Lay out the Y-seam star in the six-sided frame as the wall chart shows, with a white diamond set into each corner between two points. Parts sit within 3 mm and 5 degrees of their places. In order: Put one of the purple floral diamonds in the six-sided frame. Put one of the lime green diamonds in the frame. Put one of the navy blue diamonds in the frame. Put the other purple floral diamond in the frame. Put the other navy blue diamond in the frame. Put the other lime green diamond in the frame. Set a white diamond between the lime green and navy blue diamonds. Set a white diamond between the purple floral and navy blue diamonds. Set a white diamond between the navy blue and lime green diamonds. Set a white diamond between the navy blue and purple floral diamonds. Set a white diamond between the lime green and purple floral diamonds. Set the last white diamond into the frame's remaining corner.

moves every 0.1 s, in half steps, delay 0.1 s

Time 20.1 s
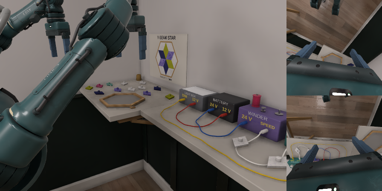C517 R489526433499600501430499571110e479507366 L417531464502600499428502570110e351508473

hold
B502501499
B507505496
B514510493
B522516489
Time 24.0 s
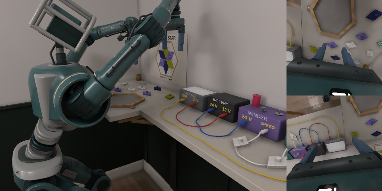C517 R533526494500600501452499588110e504507432 L486555553501600499448502585045e415513573

L545578528500496500500
L545576528
L542578527502498499500
L540580525502498499500
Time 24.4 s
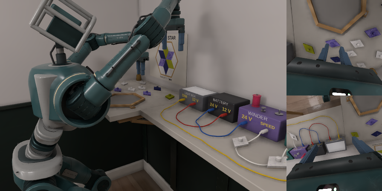C517 R533526494500600501452499588110e504507432 L495572559501600498446502584034e422520575

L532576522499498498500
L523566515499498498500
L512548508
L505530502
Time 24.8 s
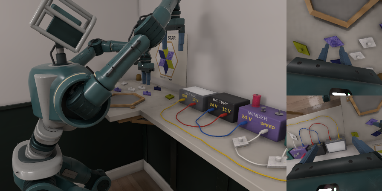C517 R533526494500600501452499588110e504507432 L502588564502600498445502583034e428528577

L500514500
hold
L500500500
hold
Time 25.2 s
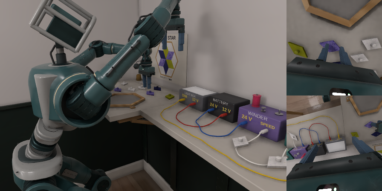C517 R533526494500600501452499588110e504507432 L503592564502600499445502583034e428529577

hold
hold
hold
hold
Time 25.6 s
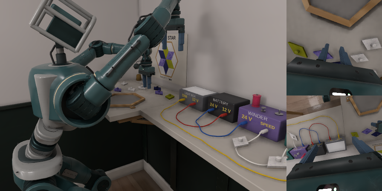C517 R533526494500600501452499588110e504507432 L503592564502600499444502583034e428529577

L506498500500500500496
L515498501
L531498503500502500500
L545498504500504500500
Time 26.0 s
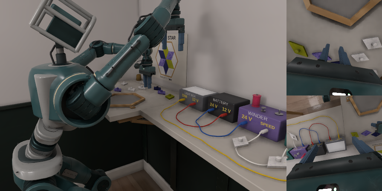C517 R533526494500600501452499588110e504507432 L504591564502600499444502583030e430529577

L555500505500504500500
L558508506500504500500
L543526505
L520540503
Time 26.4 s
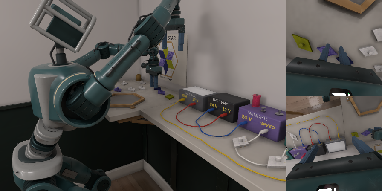C517 R533526494500600501452499588110e504507432 L515592565502600498447502585030e440532571

L507536502
L502522499
hold
hold
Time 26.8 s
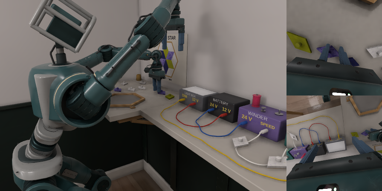C517 R533526494500600501452499588110e504507432 L518598565502600498447502585030e442536570

hold
L504500499500500500504
L507500497
L514500497
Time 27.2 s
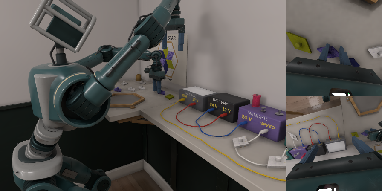C517 R533526494500600501452499588110e504507432 L518599565502600498447502585034e443536570

L520498497
L526500501
L526502505
L517502506
